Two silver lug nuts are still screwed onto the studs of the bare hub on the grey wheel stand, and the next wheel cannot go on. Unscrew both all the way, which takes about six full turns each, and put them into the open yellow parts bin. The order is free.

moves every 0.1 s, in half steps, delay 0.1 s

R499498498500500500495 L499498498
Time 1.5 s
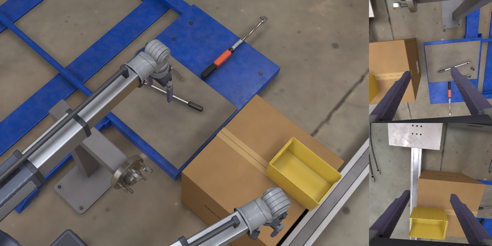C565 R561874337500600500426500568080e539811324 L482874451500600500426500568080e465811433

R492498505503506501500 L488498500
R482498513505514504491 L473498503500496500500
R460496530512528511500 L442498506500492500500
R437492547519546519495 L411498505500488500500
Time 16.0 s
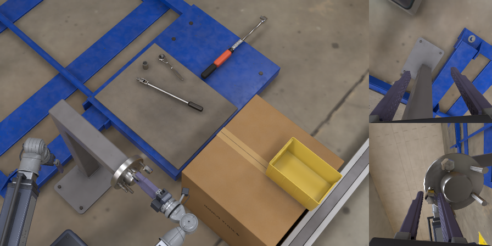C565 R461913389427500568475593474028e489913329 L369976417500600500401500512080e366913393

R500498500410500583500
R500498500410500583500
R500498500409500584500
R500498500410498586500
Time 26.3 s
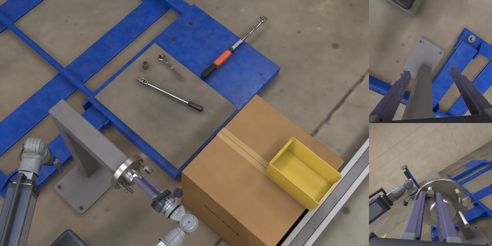C565 R461913389427500569559551563019e489913328 L369976418500600500401500512080e366913393

R499496498592500413500
R499496498591500416500
R499496498591500416500
R499496498591500416500
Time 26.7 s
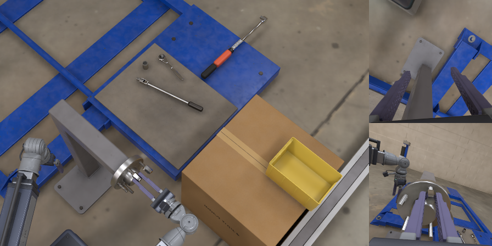C565 R461913389427500568565468569019e489913329 L369976418500600500401500512080e366913393

R499496498593500415500
R500496500591500416500
R500496500593502415500
R500496500593502415500
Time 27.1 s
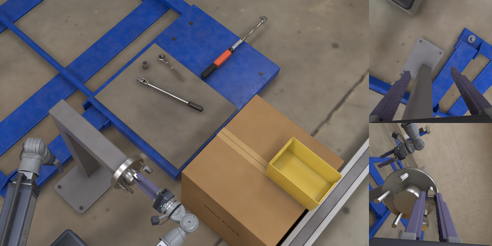C565 R461913389427500568526408528019e489913329 L369976418500600500401500512080e366913393

R500496500593502415500
R500496500593500415500
R500496500591500416500
R500496500591502416500
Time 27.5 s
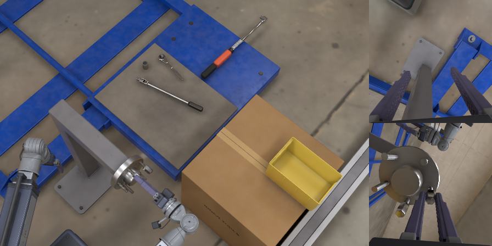C565 R461913389426500568469411466019e489913329 L369976418500600500401500512080e366913393

R500496500591502416500
R500496500591502416500
R500496500593502415500
R500496500591502416500
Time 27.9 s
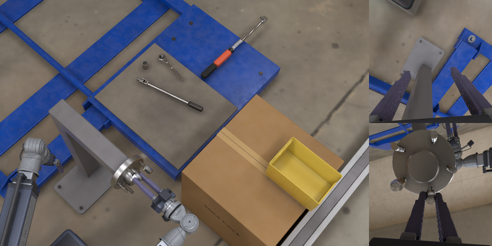C565 R461913389427500568434476429019e489913329 L369976418500600500401500512080e366913393

R499496498591502416500
R499496498591502416500
R499496498593502415500
R499496498591502416500
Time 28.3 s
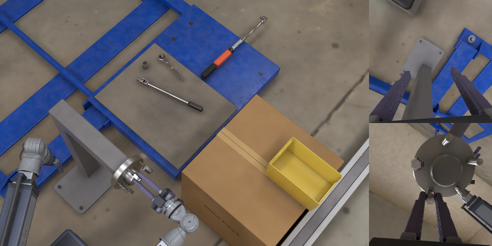C565 R461913389427500568444557440019e489913329 L369976418500600500401500512080e366913393

R499496498587502421515
R499496498558502446509
R499496498529502475500
hold
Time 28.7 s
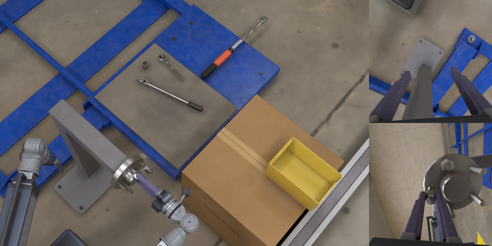C565 R461913389427500568483597481019e489913329 L369976417500600500401500512080e366913393

hold
hold
hold
hold
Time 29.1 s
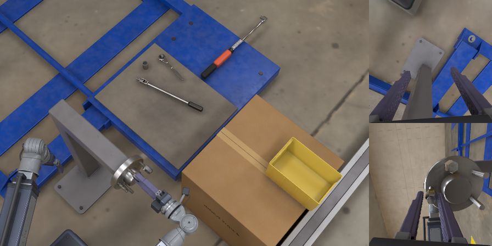C565 R461913389427499569488599488028e489913328 L369976417500600500401500512080e366913393

hold
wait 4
R502498499465498534500
R503498501429498567500
R501498502409498584500
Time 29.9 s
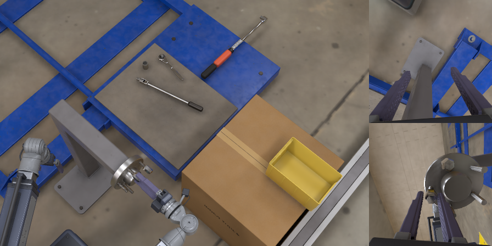C565 R461913389427499568475593474028e489913328 L369976417500600500401500512080e366913393

R500498500407500585500
R499498498406500588500
R500498500408500587500
R500498500408498587500
